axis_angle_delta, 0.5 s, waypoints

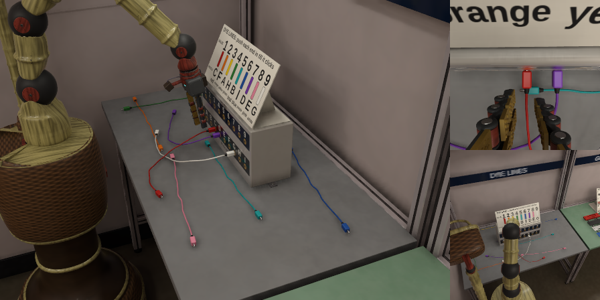R 538 -178 949, 17 1 -99, 2 -100 -1, 24. Base. Camera 76 -1594 1737, 31 80 -52, 93 -38 -3

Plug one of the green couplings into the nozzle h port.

position: -4.6 6.8 1.8; rotation: 0.01 0.00 1.00 32.7; gripper: 2.3
base: 0.0 0.0 0.0
